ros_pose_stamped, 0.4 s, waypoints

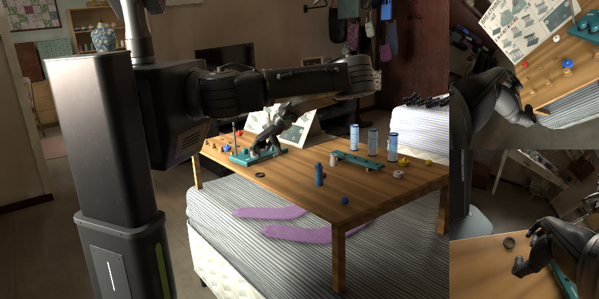R 404 -133 276, -10 -2 -100, -22 98 0, 27, tips 13 12 91, 13 66 92, 5 36 62, -8 34 56, -18 33 50. L 541 278 351, 0 0 -100, -94 34 0, 24, tips 13 -14 90, 13 -64 91, 5 -37 62, -8 -34 56, -18 -33 50. Base. Camera -618 -661 698, 79 53 -31, 53 -84 -10
right_pose: {position: {x: 0.4038, y: -0.1332, z: 0.2762}, orientation: {x: 0.110, y: -0.993, z: 0.006, w: 0.049}}
right_gripper: {position: 0.0270}
right_thumb: {thumb_x: 0.0132, thumb_y: 0.0119, thumb_z: 0.0906}
right_index: {index_x: 0.0132, index_y: 0.0665, index_z: 0.0918}
right_middle: {middle_x: 0.0053, middle_y: 0.0364, middle_z: 0.0622}
right_ring: {ring_x: -0.0084, ring_y: 0.0338, ring_z: 0.0556}
right_little: {little_x: -0.0180, little_y: 0.0329, little_z: 0.0502}
left_pose: {position: {x: 0.5406, y: 0.2777, z: 0.3514}, orientation: {x: 0.575, y: -0.818, z: 0.000, w: 0.000}}
left_gripper: {position: 0.0238}
left_thumb: {thumb_x: 0.0132, thumb_y: -0.0141, thumb_z: 0.0905}
left_index: {index_x: 0.0134, index_y: -0.0641, index_z: 0.0914}
left_middle: {middle_x: 0.0051, middle_y: -0.0369, middle_z: 0.0619}
left_ring: {ring_x: -0.0082, ring_y: -0.0338, ring_z: 0.0555}
left_little: {little_x: -0.0181, little_y: -0.0327, little_z: 0.0501}
base: {forward: 0.0000, left: 0.0000, turn_left: 0.000}

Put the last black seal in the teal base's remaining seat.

right_pose: {position: {x: 0.3844, y: -0.1127, z: 0.2510}, orientation: {x: 0.183, y: -0.981, z: 0.010, w: 0.055}}
right_index: {index_x: 0.0132, index_y: 0.0666, index_z: 0.0919}
right_middle: {middle_x: 0.0053, middle_y: 0.0363, middle_z: 0.0621}
right_ring: {ring_x: -0.0084, ring_y: 0.0338, ring_z: 0.0553}
right_little: {little_x: -0.0180, little_y: 0.0329, little_z: 0.0497}
left_pose: {position: {x: 0.5404, y: 0.2765, z: 0.3508}, orientation: {x: 0.575, y: -0.818, z: -0.001, w: 0.000}}
left_gripper: {position: 0.0239}
left_thumb: {thumb_x: 0.0132, thumb_y: -0.0136, thumb_z: 0.0905}
left_index: {index_x: 0.0131, index_y: -0.0641, index_z: 0.0913}
left_middle: {middle_x: 0.0052, middle_y: -0.0369, middle_z: 0.0619}
left_ring: {ring_x: -0.0082, ring_y: -0.0338, ring_z: 0.0556}
left_little: {little_x: -0.0180, little_y: -0.0327, little_z: 0.0502}
